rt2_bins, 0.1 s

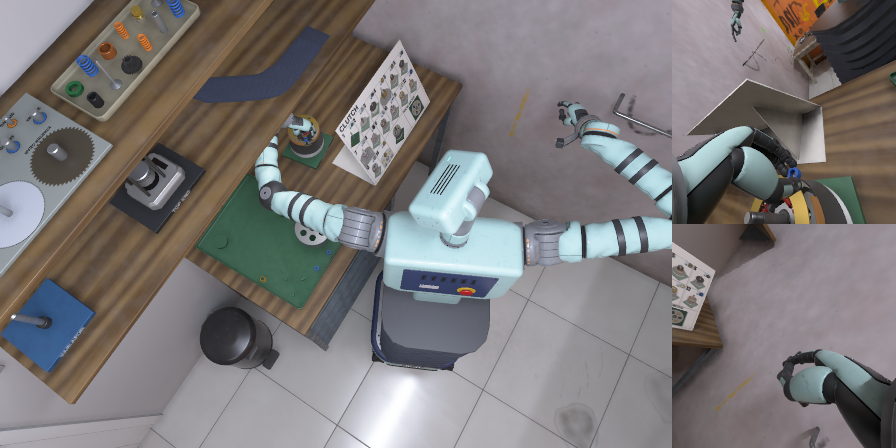R 441 -316 1163, 26 2 -97, 96 9 26, 0, tips 28 65 80, 24 92 102, 4 34 54. L 442 474 974, -1 -1 -100, -24 97 -1, 9, tips 12 -26 104, 20 -49 105, 5 -48 105. Base. Camera -359 153 2351, 33 12 -93, 12 -99 -8

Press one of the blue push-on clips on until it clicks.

0 128 128 128 128 128 128 255 128 128 128 128 128 128 128 128 128 134 128 125 128 129 130 255 128 128 128 128 128 128 128 128 128 128 128 128
